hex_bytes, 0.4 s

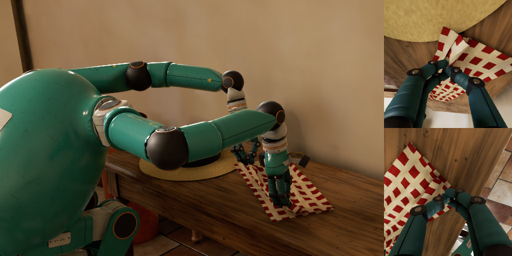R 176 737 1456, 13 99 3, -45 8 -89, 0, tips 0 -5 146, 12 3 146, -12 5 148. L 113 743 1756, 15 93 -34, 82 7 56, 0, tips 0 2 146, 12 -8 147, -12 -2 145. Camera 1243, -3 34 94, 100 8 0

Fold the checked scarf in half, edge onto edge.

8AB75C6E190295C7FDFFF80080080080080080080080080075389270A66C7508AAFFF800800800800800800800800800
